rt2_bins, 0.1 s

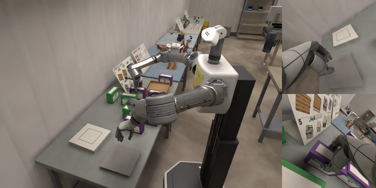R 556 -473 116, 0 0 -100, -16 -99 0, 51, tips 13 17 134, 25 84 135, 7 84 135, -12 84 132. L 546 236 191, 0 0 -100, -100 0 0, 27, tips 15 -29 135, 25 -72 135, 6 -72 135, -11 -73 131. Base. Camera 380 1048 986, 8 -85 -51, -100 -9 0

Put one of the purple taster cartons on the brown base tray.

0 125 125 148 128 128 128 166 128 129 128 128 128 128 128 128 128 128 128 128 128 128 128 128 128 128 190 128 128 128 128 128 128 128 128 128 128 128 128 128 128 128
